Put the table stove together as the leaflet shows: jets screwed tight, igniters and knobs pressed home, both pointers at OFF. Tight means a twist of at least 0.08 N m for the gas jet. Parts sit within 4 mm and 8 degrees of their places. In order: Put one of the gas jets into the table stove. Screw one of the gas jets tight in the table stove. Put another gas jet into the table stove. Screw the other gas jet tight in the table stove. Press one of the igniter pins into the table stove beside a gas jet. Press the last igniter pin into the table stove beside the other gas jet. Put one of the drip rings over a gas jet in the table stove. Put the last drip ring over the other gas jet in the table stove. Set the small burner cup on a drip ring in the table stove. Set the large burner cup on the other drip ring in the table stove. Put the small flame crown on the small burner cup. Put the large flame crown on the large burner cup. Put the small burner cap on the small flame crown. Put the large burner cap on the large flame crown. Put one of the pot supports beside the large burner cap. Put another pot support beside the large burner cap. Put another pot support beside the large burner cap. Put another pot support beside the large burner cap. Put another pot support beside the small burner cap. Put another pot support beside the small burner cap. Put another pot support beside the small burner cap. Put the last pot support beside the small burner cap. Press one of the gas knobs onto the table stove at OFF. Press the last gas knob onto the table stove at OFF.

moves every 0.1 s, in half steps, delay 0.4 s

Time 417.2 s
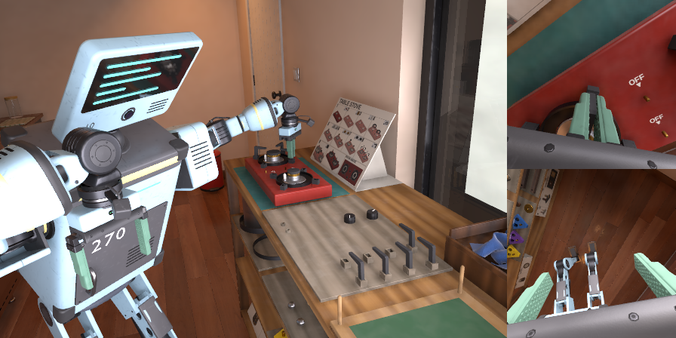C519 R433593401500600500439500421110e378558351 L532624633500600500448500415008e460588610

hold
L502506499
L502504499
L499504498
hold
L498504501
hold
L499504503
hold
L501504504
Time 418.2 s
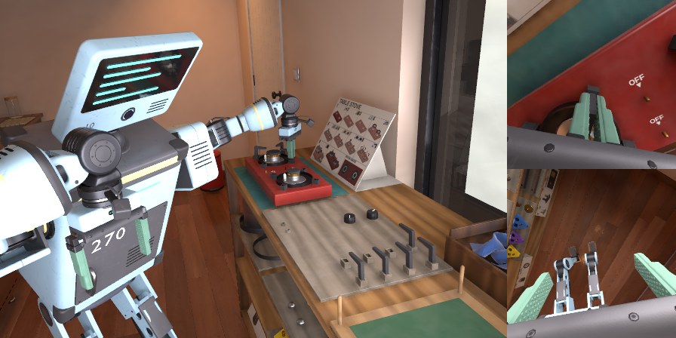C519 R433593401500600500439500421110e378558351 L532624633500600500448500415008e460588610

hold
L503506503
hold
L503504501
L504504501
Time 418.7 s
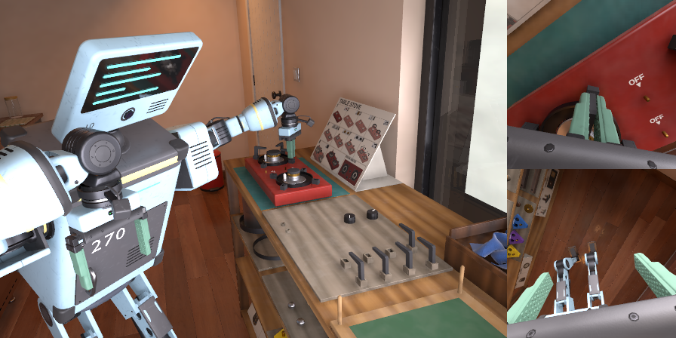C519 R433593400500600500439500421110e378558351 L532624633500600499448499415008e461588610

L504504499
hold
L501506497
hold
L499504498
hold
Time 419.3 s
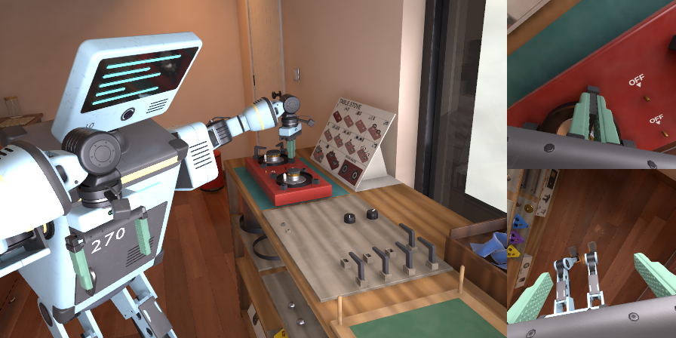C519 R433593401500600500439500421110e378558351 L532624633500600500448500415008e461588610

L499504498
L497504499
L498504501
L499504503
L499504504
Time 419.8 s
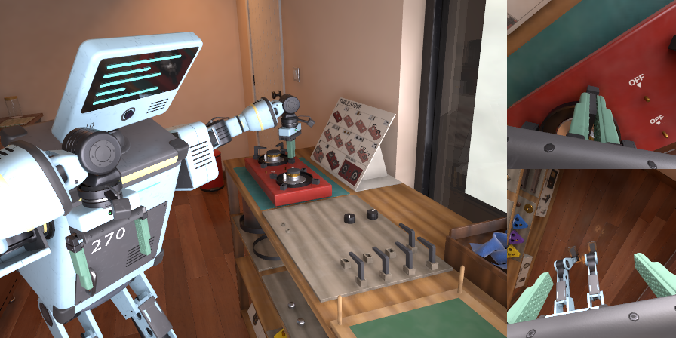C519 R433593401500600500439500421110e378558351 L532624633500600500448500415008e460588610

L501504504
L502504506
L503504503
hold
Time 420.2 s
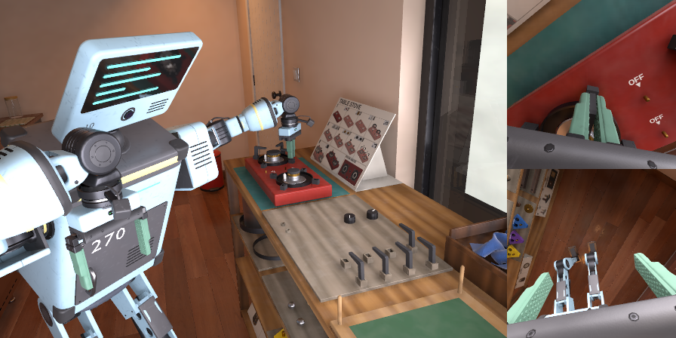C519 R433593400500600500439500421110e378558351 L531624633500600499448500415008e460588610

L504506501
hold
L503504501
L502504499
hold
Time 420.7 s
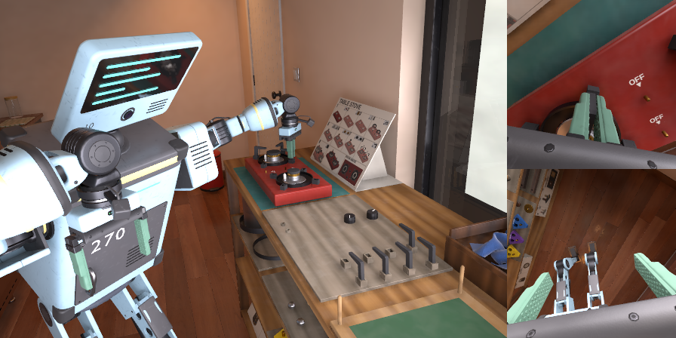C519 R433593400500600500439500421110e378558351 L532624633500600499448499415008e461588610

L503506501
L503504501
L502504499500502500500
L502504499500504500500
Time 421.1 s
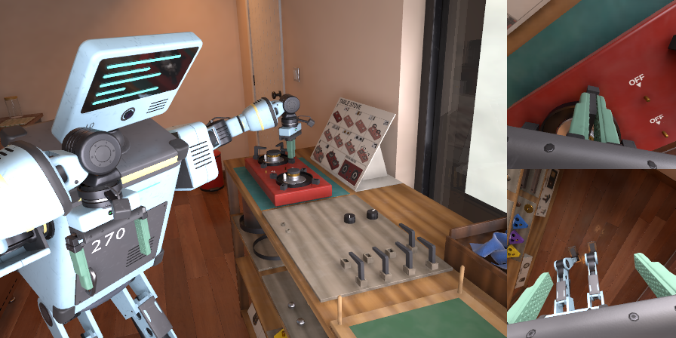C519 R433593401500600500439500421110e378558351 L532624633500600500448500415008e461588610

L500504500
L501504502499496498500
L502504499499492498500
hold
L501506502500504500500
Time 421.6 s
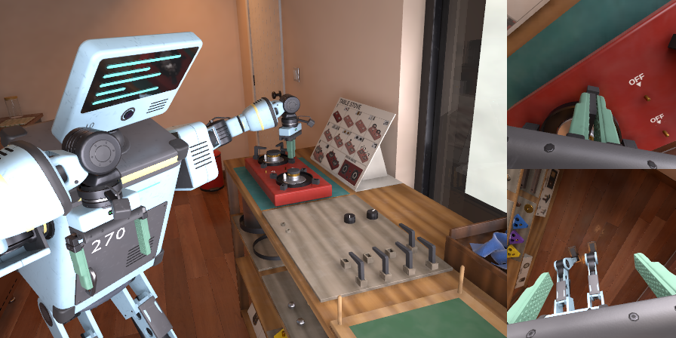C519 R433593401500600500439500421110e378558351 L532624633500600500447500415008e461588610

L503504501498508501500
L502504499
L502504499500498500500
L502504499500494500500
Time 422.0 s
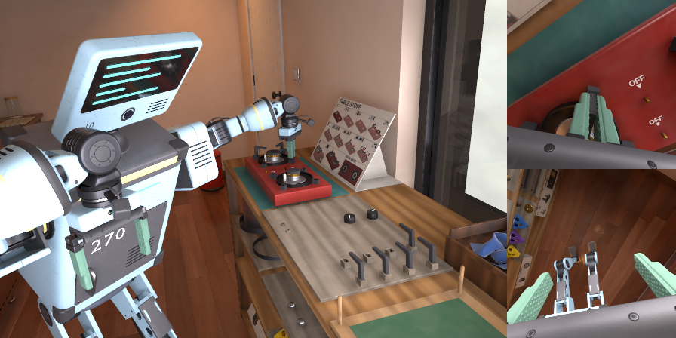C519 R433593401500600500439500421110e378558351 L532624633500600500448500414008e460588610

L502504499500494500500
L502504499500500500500
L501506497499506498500
L501504497499508498500
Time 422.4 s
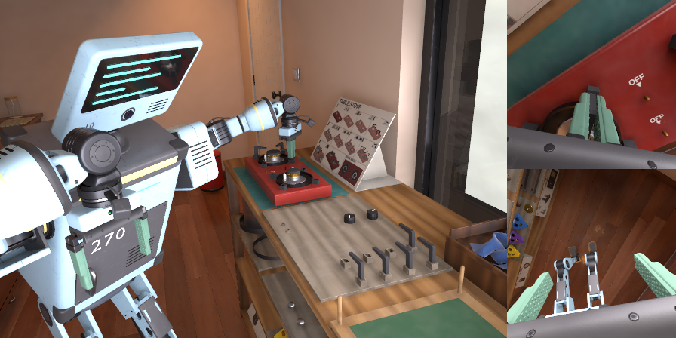C519 R433593401500600500439500421110e378558351 L532624633500600500448500414008e461588610

L502504499500502500500
L500504500498494501500
L499504498498492501500
L500504500500498500500
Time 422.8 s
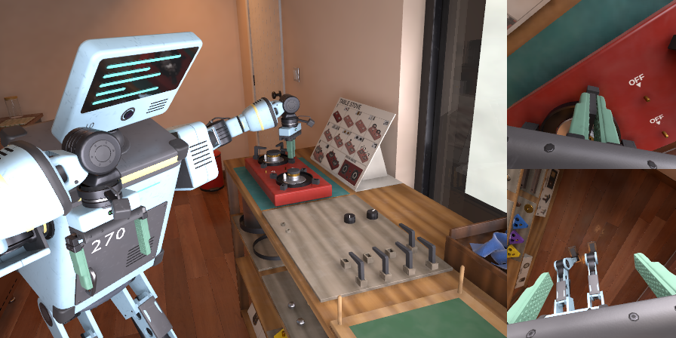C519 R433593401500600500439500421110e378558351 L532624633500600500447500415008e460588610

L501504502500506500500
L501504502500508500500
L499504503500502500500
L501504502500496500500
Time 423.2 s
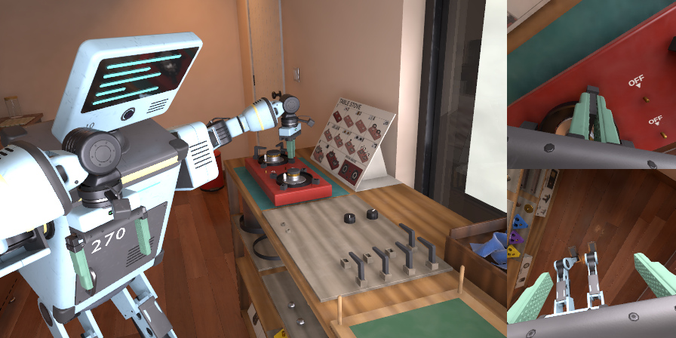C519 R433593401500600500439500421110e378558351 L531624633500600500449500414008e460588610

L501506504500492500500
L502504506500496500500
L501504504500504500500
L503506501500508500500
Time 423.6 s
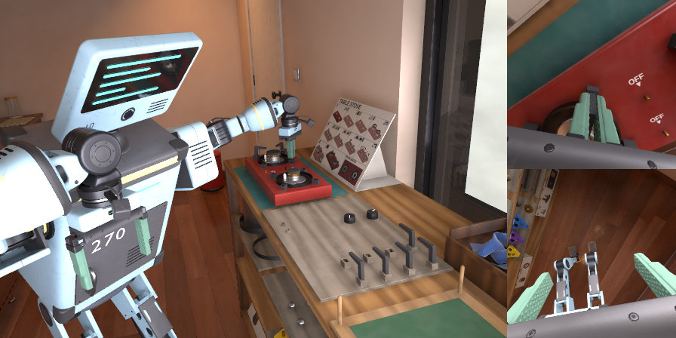C519 R433593401500600500439500421110e378558351 L531624633500600500448500415008e460588610

L503504501502504499500
L503504503502498499500
L503506501500492500500
L504504499
